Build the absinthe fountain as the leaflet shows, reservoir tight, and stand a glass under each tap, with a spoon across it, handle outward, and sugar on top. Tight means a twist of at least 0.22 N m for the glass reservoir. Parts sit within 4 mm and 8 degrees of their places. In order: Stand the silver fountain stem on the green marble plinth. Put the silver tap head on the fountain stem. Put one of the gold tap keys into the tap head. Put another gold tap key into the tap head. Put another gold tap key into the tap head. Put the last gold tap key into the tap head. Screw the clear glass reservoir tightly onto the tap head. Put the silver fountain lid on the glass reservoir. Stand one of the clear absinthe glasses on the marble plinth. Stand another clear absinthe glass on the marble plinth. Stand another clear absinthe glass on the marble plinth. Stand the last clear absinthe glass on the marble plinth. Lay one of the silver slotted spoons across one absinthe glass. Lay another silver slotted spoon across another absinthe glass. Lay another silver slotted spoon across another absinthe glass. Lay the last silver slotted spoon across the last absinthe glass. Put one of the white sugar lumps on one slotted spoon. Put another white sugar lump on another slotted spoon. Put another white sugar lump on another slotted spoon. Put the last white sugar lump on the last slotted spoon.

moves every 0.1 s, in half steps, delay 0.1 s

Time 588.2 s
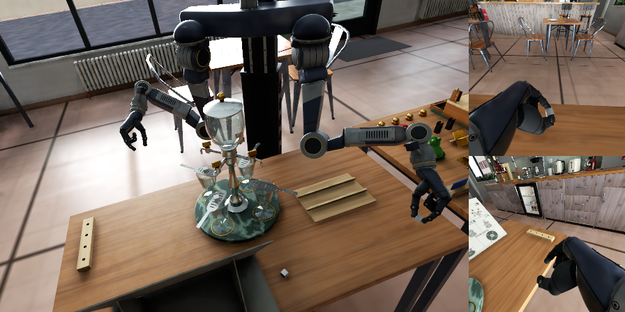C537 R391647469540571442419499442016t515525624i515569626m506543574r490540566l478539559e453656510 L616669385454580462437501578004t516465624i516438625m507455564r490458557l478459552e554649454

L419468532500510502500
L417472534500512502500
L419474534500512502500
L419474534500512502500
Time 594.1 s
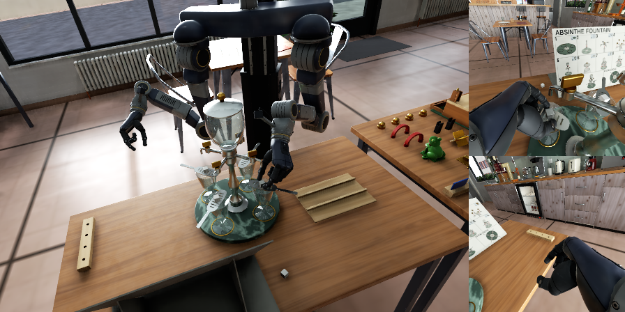C537 R391647469540571442419499442016t515525624i515569626m506543574r490540566l478539559e453656510 L507651413444580477464501593015t515474624i516432625m507457571r490459563l478459556e566654502

Lm500499502r500500502l501501503
Li499500500
Ll500500501
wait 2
L505494503
L509488504
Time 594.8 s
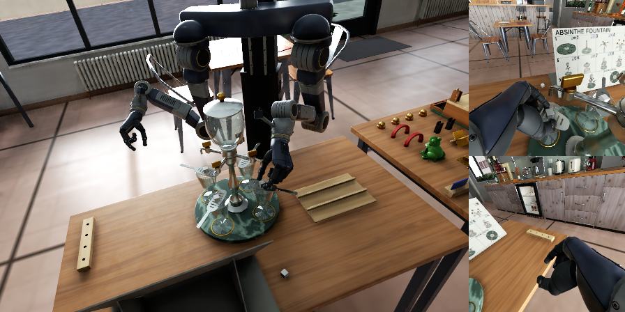C537 R391647469540571442419499442016t515525624i515569626m506543574r490540566l478539559e453656510 L507651413444580477464501593015t515474624i515432625m507456574r490459566l479461559e566654502

L520480506500502500500
L532474505500504500500
L549472500500508498500
L560472495502512498500
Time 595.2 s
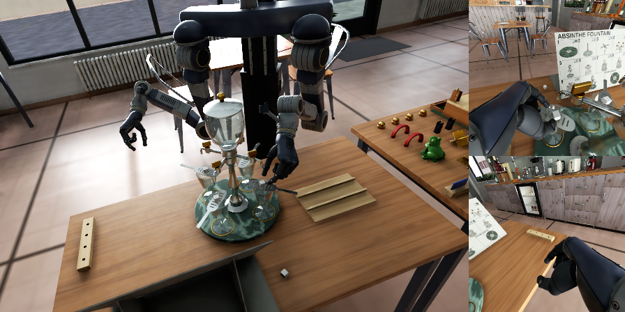C537 R391647469540571442419499442016t515525624i515569626m506543574r490540566l478539559e453656510 L512647413444580479466501594015t515474624i515432625m507456574r490459566l479461559e565654503

L571474489502514498500
L576480484502518498500
L573486476501522496500
L565492468499524496500
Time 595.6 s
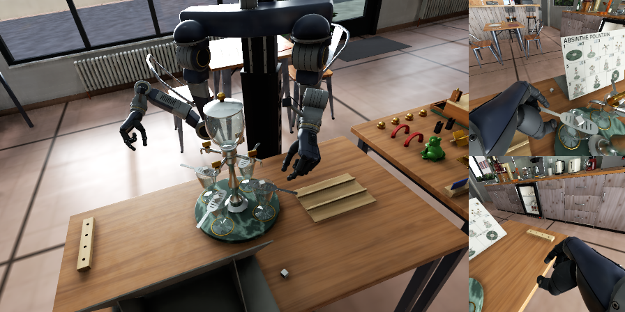C537 R391647469540571442419499442016t515525624i515569626m506543574r490540566l478539559e453656510 L527642410444582486477500597015t515474624i515432625m507456574r490459566l479461559e558655500

L550498459499526494500
L537504451500530492500e453496395
L525508444500532492500
L520512441499532494500
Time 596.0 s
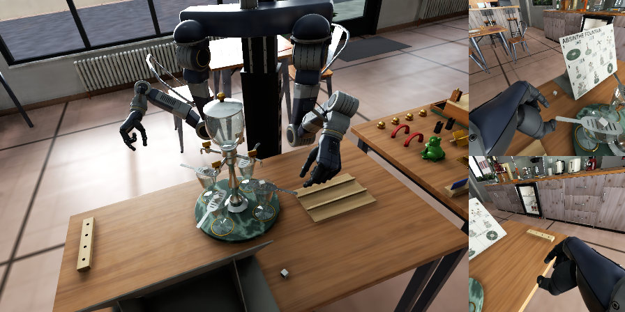C537 R391647469540571442419499442016t515525624i515569626m506543574r490540566l478539559e453656510 L537642401446584498498501600015t515474624i515432625m507456574r490459566l479461559e547656481

L522512440498530492500
L522512440498530492500
L518514439498530492500
L512520440498530492500
